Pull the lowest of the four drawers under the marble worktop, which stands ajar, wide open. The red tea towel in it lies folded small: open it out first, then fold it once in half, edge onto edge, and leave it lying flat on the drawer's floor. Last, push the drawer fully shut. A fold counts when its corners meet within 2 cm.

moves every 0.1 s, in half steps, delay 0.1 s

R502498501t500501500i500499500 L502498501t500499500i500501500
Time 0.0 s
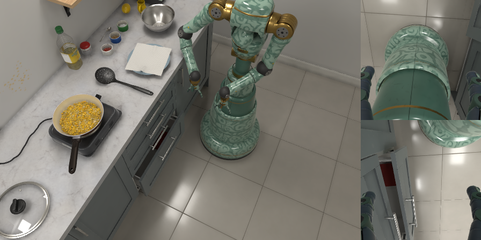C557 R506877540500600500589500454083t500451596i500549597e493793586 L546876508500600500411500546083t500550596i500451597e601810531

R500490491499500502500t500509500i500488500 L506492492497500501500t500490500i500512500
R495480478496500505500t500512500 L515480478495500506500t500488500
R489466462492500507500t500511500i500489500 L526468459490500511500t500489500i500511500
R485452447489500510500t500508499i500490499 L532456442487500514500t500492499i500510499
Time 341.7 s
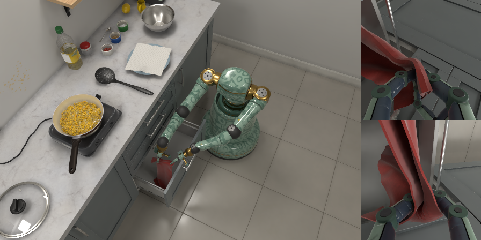C557 R448918444479595476465470411000t500498597i500507599e486883510 L467916438417540462477413456000t500503597i500494597e560873468

hold
hold
hold
hold
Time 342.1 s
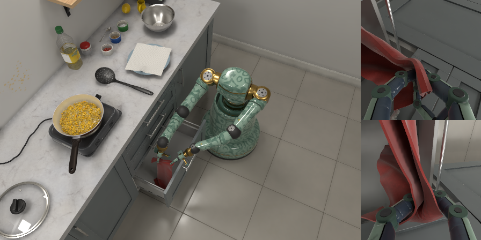C557 R448918444479595476465470411000t500498597i500507599e486883510 L467916438417540462477413456000t500503597i500494597e560873468

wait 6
R500490504502492501500 L506490501497500501500
R500480504504484502500 L505480503
R500472504504478505500 L505472503498502504500
R499470506504472505500 L505468503498504504500
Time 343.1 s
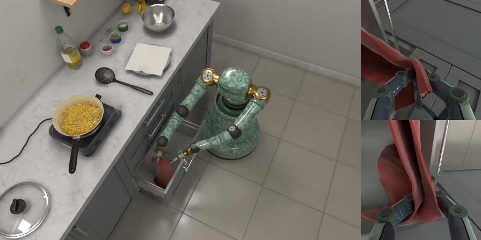C557 R448915444480595476475471408000t500499597i500506598e485882511 L467913438416539462478412458000t500503597i500494597e561871466

R501468507505468503500 L504468505498502504500
R501470507507466504500 L504470505496502503500
R499478506506466506500 L503478504
R499488506505466507500 L503486504
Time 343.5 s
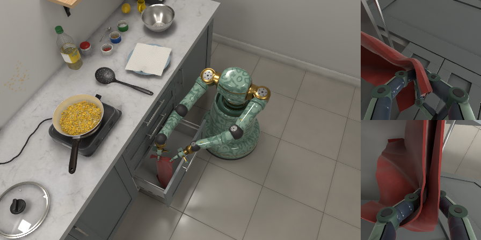C557 R448910445484596476499475403000t500500597i500507599e483879511 L467907439415537463479411460000t500503597i500494597e562868465

R500492504507466508500
R502494505507466508500 L504494502
R502492505507466508500 L503494504
R502494505507466508500 L504494505
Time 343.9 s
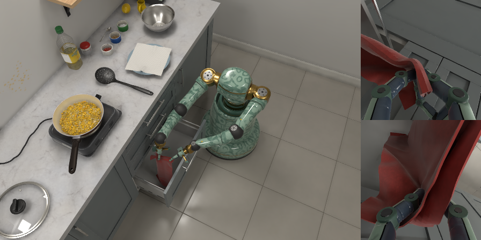C557 R448909445484596476525481405000t500500597i500507599e482879512 L467906439415537463479411460000t500503597i500494597e562867464

R503494504507468508500 L504492505
R503494504505468507500 L503492504
R502494505505468507500 L503494504
R503496504505470507500 L503494504
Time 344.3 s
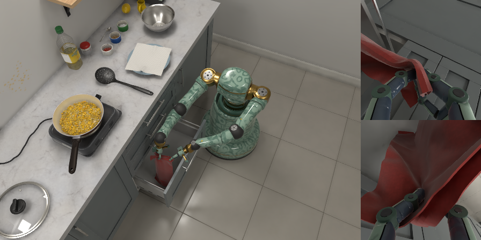C557 R448908446485596477548487413000t500500597i500507599e481878512 L467906440415537463479411460000t500503597i500494597e562866464

R503494504503478506500
R503496504503486504500
hold
hold
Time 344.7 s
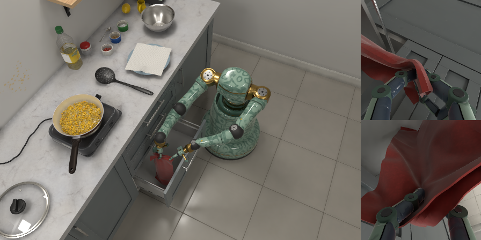C557 R448908446485596477558490419000t500500597i500507599e481877512 L467905440415537463479411460000t500503597i500494597e562866464

hold
hold
hold
hold
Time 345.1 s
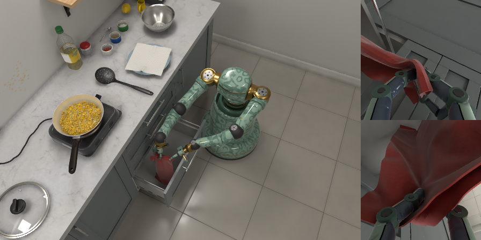C557 R448908446485596477558490419000t500500597i500507599e481877512 L467905440415537463479411460000t500503597i500494597e562866464

hold
hold
hold
hold
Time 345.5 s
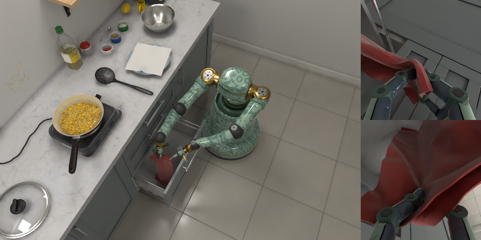C557 R448908446485596477558490419000t500500597i500507599e481877512 L467905440415537463479411460000t500503597i500494597e562866464

hold
hold
hold
hold
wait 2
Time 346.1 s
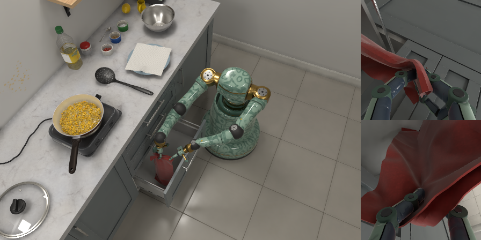C557 R448908446485596477558490419000t500500597i500507599e481877512 L467905440415537463479411460000t500503597i500494597e562866464

hold
hold
hold
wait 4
R495494493496496507500 L494494494497498501500
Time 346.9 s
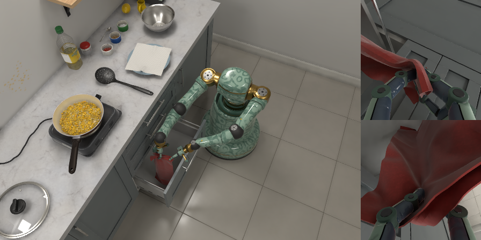C557 R448908446485596477558490419000t500500597i500507599e481877512 L467905440415537463479411460000t500503597i500494597e562866464

R485492481492492511500 L487492486496498503500
R480494474488490514500 L482494479494498503500
R479496471485490515500 L482498479494498503500
R484506478485492510500 L486506488494500503500
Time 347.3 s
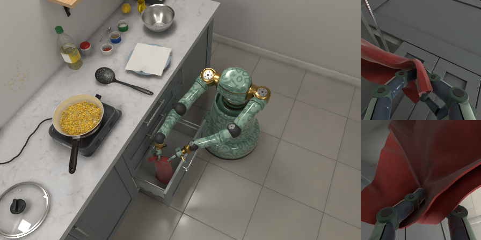C557 R444907441478593470563490423000t500500596i500507599e482875510 L463905436415534461481409463000t500503597i500494597e557868470

R491516491490494506500 L495516497
R502532505499498502500 L504532509
R510542519505500498500 L512540520503500499500
R519544537510502494500 L519542533509500496500
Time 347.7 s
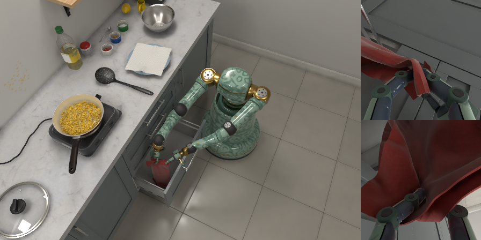C557 R442913439477591465566488426000t500500597i500507599e483878511 L461910436414533460481408464000t500503597i500494597e555875474

R525544552514504491500 L527542544513500493500
R528544558516506491500 L531542548516500491500
R530546559516506491500 L530544550519500490500
R530548559515506490500 L528546549522500489500
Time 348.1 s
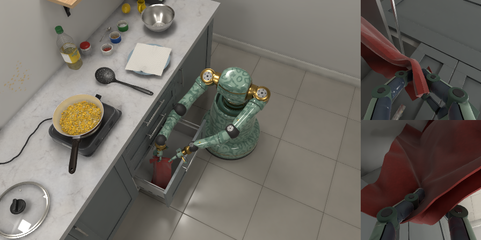C557 R447923450481595475563492423000t500500597i500507599e481888520 L466920445416542464476414455000t500502597i500494597e560876469

R527550555515506490500 L526548545522500489500
R524548549514506491500 L522544539520500488500i500524484
R521542543513504493500 L519540533519500490500
R514532533509504496500 L515530524515500492500
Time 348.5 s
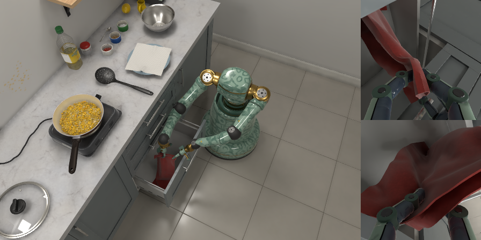C557 R452934461487598486559496420000t500500596i500507599e481895527 L471931455421554472470424442000t500502597i500495597e561878469

R510522523505504498500 L511520517510500494500
R506514514 L508512511506500497500
R504506509 L505506507505500498500
hold
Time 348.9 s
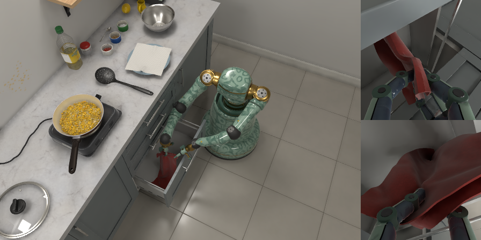C557 R454939466488599490558498418000t500500596i500507599e482897529 L472936458423558476467430437000t500502597i500495597e560879470

hold
R502498501
hold
hold
hold
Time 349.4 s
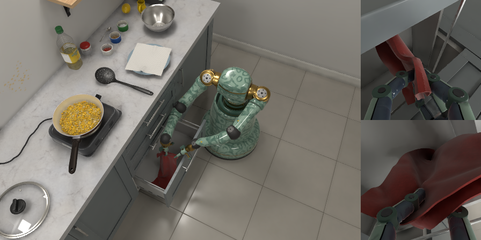C557 R454939466488599490558498418000t500500596i500507599e482897530 L472936458423559476467431436000t500502597i500495597e560879470

hold
R497484492497498501500 L501484494496500503500
R493470483496494503500 L498472487491500504500
R492464477496492503500 L496464482488500505500
R491462475498490504500 L494462481487500507500
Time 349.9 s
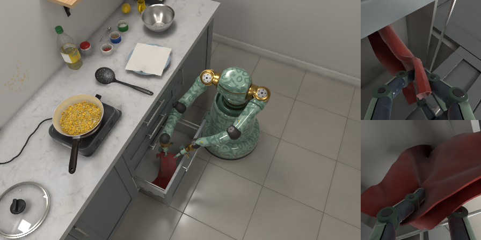C557 R453934462488598487561497421000t500500596i500507599e481894527 L471931456421556473469426440000t500502597i500495597e561877469

R490462477497490505500 L494462481487500507500
R490462477495490504500 L494462481487500507500
R490462477495490504500 L494464481489500508500
R491462475494488506500 L494464481489500508500
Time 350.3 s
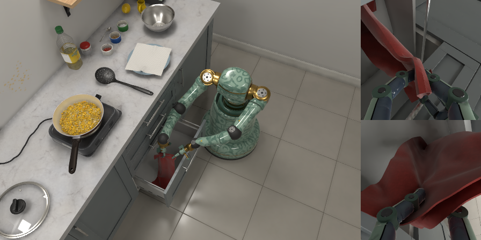C557 R450927457486598484567497425000t500500596i500507599e480889522 L469924451419549468472420447000t500502597i500495597e561875468

R491462475495486509500 L494464481490500506500
R491462475495484509500 L494464481490500506500
R490464477495482509500 L491464482490500506500
R490464477494478511500 L491464482491500504500
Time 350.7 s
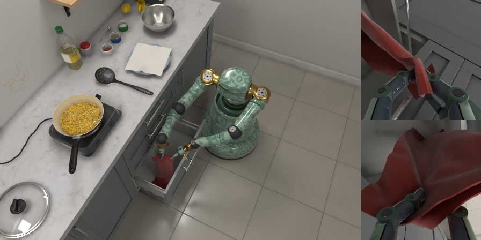C557 R448919451483596478575499434000t500500596i500507599e480885518 L467916447417543465476415453000t500502597i500495597e561873467

R489464474493478512500 L492464480491500504500
R489466474494478511500 L492466480490500506500
R491470475494478511500 L492470480491500504500
R492474477493478512500 L493476483494500503500
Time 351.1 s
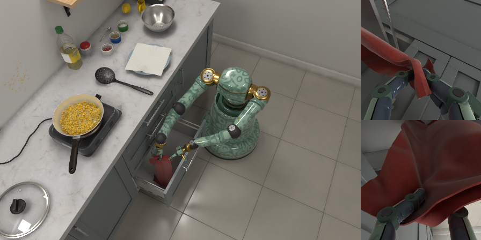C557 R445912444479593471585503448000t500500596i500507599e480879514 L464910442415538462479411459000t500502597i500494597e559870468

R491480482495480513500 L493480487494500503500
R492486485496484512500 L494486490
R494492486496484512500 L494492490496498503500
R494494486495482513500 L496494491496500503500
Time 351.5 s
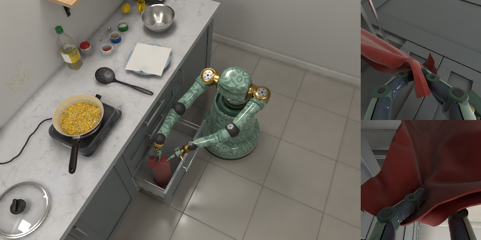C557 R443910440475590465591509460000t500500596i500507599e481877512 L462907439415535461480409462000t500502596i500495597e557870470

R494496486495480513500 L497496489496500503500
R496496486493482512500 L497496489496500503500
R497496489494484511500 L497496494
R497496492498488508500 L500496496497500501500
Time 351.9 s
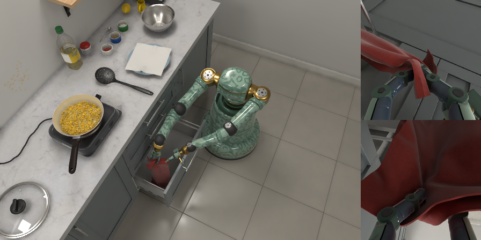C557 R441909436473586457595516472000t500500596i500507599e481876512 L460907436414533460482408465000t500502596i500495597e554872473

L503496499
R502496501499498502500
hold
hold
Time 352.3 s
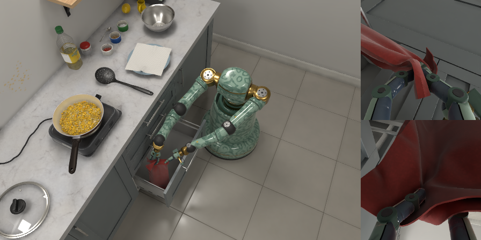C557 R441909436472586456595518474000t500500596i500507599e481876511 L460907436414532460482408465000t500502596i500495597e553872474

hold
hold
hold
hold
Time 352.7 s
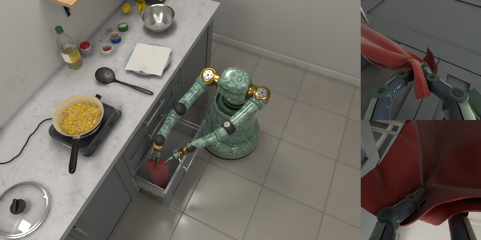C557 R441909436472586456595517474000t500500596i500507599e481876511 L460907436414532460482408465000t500502596i500495597e553872474

hold
hold
hold
hold
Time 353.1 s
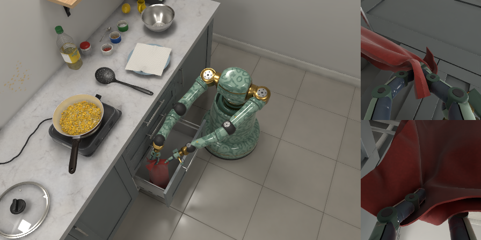C557 R441909436472586456595517474000t500500596i500507599e481876511 L460907436414532460482408465000t500502596i500495597e553872474

hold
hold
hold
hold
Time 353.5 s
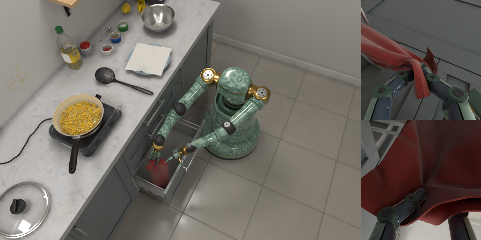C557 R441909436472586456595517474000t500500596i500507599e481876511 L460907436414532460482408465000t500502596i500495597e553872474

hold
hold
hold
hold
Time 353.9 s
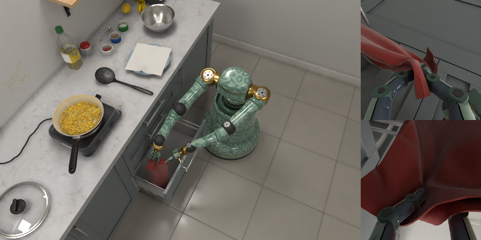C557 R441909436472586456595517474000t500500596i500507599e481876511 L460907436414532460482408465000t500502596i500495597e553872474

hold
hold
hold
hold
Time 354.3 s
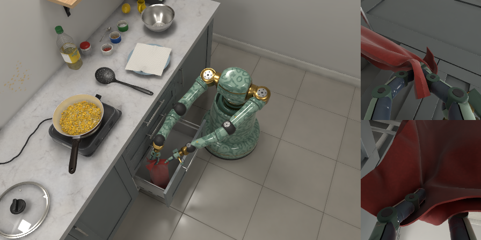C557 R441909436472586456595517474000t500500596i500507599e481876511 L460907436414532460482408465000t500502596i500495597e553872474

hold
hold
hold
hold
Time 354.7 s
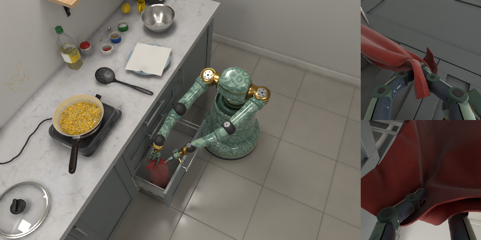C557 R441909436472586456595517474000t500500596i500507599e481876511 L460907436414532460482408465000t500502596i500495597e553872474

hold
hold
hold
hold
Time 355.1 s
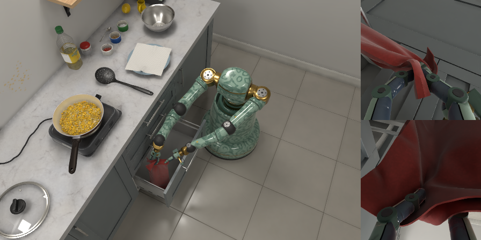C557 R441909436472586456595517474000t500500596i500507599e481876511 L460907436414532460482408465000t500502596i500495597e553872474

hold
hold
hold
hold
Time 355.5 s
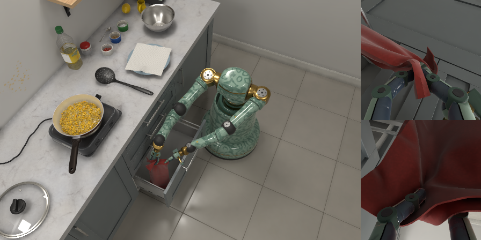C557 R441909436472586456595517474000t500500596i500507599e481876511 L460907436414532460482408465000t500502596i500495597e553872474

hold
hold
hold
hold
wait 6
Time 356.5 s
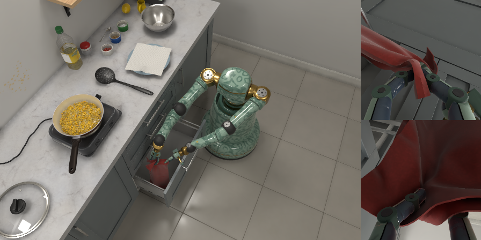C557 R441909436472586456595517474000t500500596i500507599e481876511 L460907436414532460482408465000t500502596i500495597e553872474

hold
hold
hold
hold
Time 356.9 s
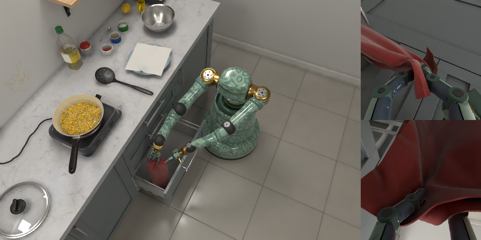C557 R441909436472586456595517474000t500500596i500507599e481876511 L460907436414532460482408465000t500502596i500495597e553872474

hold
hold
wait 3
R503508504501500503500 L507506504
R504518505 L509516505
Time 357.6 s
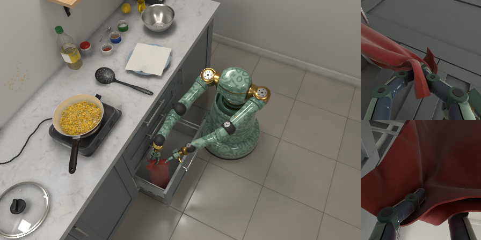C557 R441909436472586456595518474000t500500596i500507599e482876511 L460907436414532460482408465000t500502596i500495597e553873475

R508522511504500500500 L511520510502500501500
R514524521508500498500 L515522519505500498500
R520524535513502493500 L522520532509500496500
R527524551516506491500 L530520545513500493500
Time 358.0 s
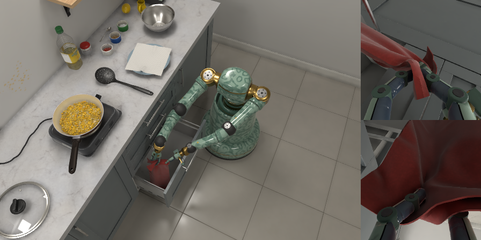C557 R442915438473588460595518475000t500500596i500507599e481880514 L461912439415534461481409463000t500502596i500494597e556875472

R532522560520508488500 L537520554515500492500
R533524565522510484500 L538522556516500491500
R532532564522512484500 L533528554516500491500
R529538561518514487500 L528534549516500491500
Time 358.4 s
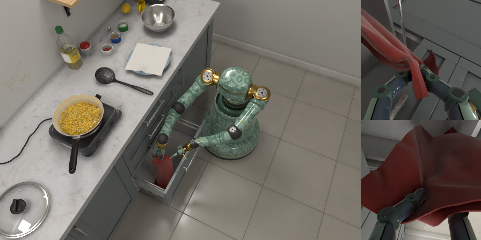C557 R449920451480595476595512471000t500500596i500507599e479887522 L468918450417544465475415453000t500502596i500494597e563874466

R526542554514518487500 L525540543516500491500
R520546551511522488500e498522529 L522544536515500492500
R519548546509524491500 L518546530515500492500
R517546541506524494500 L516542526515500492500
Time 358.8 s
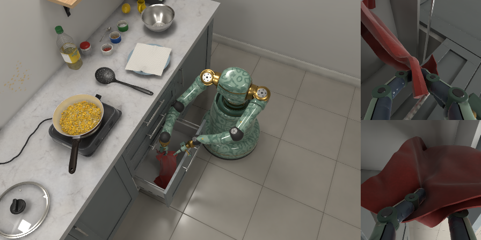C557 R454930463486598488591508459000t500500596i500507599e478892530 L473928459420553471470424443000t500502596i500494597e564878467

R513536532503522495500 L513534523513500493500
R510526523502518496500 L509524516510500494500
R508516515501514498500 L506514510508502497500
R504508509501510498500 L504506505505500498500
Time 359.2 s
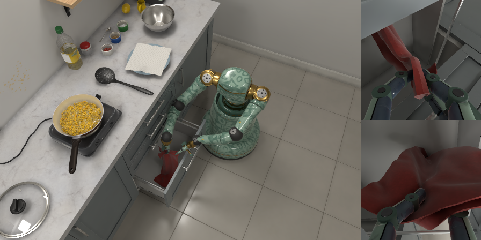C557 R456938469488599492584506445000t500500596i500507599e479896534 L474935463423559476467431436000t500502596i500494597e564880468

R502502505500506500500 L504502500
hold
L504498502
R502498501
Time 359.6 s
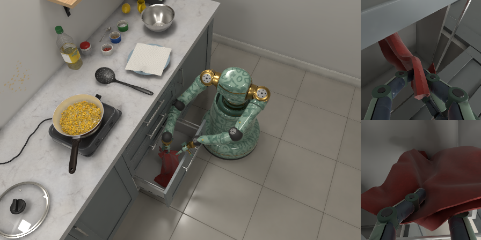C557 R456939470488599492581505442000t500500596i500507599e479896534 L475936463423560477466432435000t500502596i500494597e563880468

hold
hold
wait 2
L506494501t500486491i500522486
R502496501 L510490503t500494496i500513493
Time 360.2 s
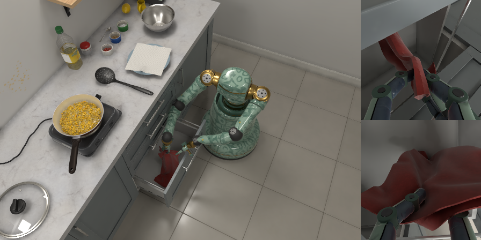C557 R456939470488599492581505442000t500500596i500507599e479896534 L475936464423560477466432435000t500502596i500494597e564880468

R500494500498506499500 L520484504t500508499i500497498
R500490500498510499500 L532476508t500507500i500496500
R499488497497514501500 L538470509t500515499i500487499
R500486496496516500500 L536468510t500508500i500492500
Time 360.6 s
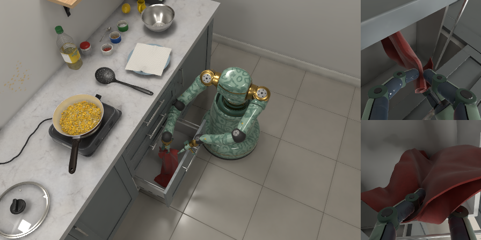C557 R456938469488599492577504437000t500501596i500508599e479896534 L480931465423560477467432435009t500510596i500490597e569877463

R500480491492522498500 L529472504499500497500t500511500i500489500e517474480
R499474488490528497500 L523472499497498496500t500505500i500494500e508470484
R498470487488532496500 L517474493498494495500t500507500i500492500
R497468485488534496500 L512474490498494495500t500505500i500494500
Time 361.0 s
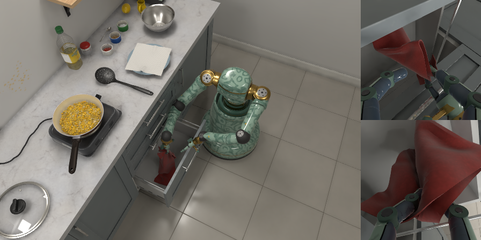C557 R455933467488598488564498423000t500501596i500508599e480896532 L485926465426562474466432435029t500521596i500480596e572872459

R497466485488536496500 L511476488497494494500t500506500i500493500
R497466485488536496500 L511476488497494494500t500505500i500494500
R497466485487536495500 L511476488497494492500t500506500i500494500
R497468485487534495500 L509476487497492492500t500505500i500494500
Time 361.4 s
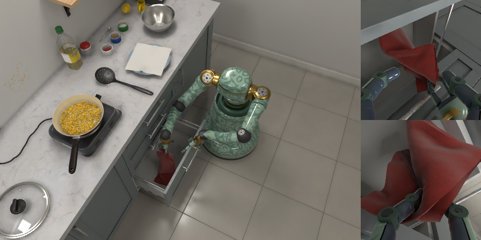C557 R454926463487598482540489409000t500501596i500508599e480895530 L488921462430565470465432435043t500527596i500473596e572866458

R497466485488534496500 L508476489498492495500t500505500i500494500
R497466485488536496500 L510476489498494495500t500505500i500495500
R497466485488536498500 L511476488497494494500t500505500i500495500
R497468485488534496500 L509476487497494494500
